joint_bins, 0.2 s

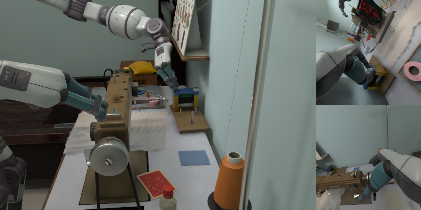R joints 11 31 32 112 71 -84 21, 552 -452 306, 12 70 -71, 98 -18 0, 119, tips 21 -14 152, 30 130 154, 6 130 155. L joints 62 41 -66 77 104 -45 -95, 781 152 121, 47 -16 -87, 16 98 -9, 12, tips 21 -35 153, 23 -79 155, 9 -56 78. Torso joints 557. Base. Camera 751 -984 547, -3 91 -41, 100 3 -2

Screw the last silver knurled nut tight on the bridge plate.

128 128 128 128 128 128 128 255 128 128 128 128 128 128 128 128 128 128 128 128 128 128 128 128 35 128 131 129 128 126 128 128 128 128 128 128 128 128
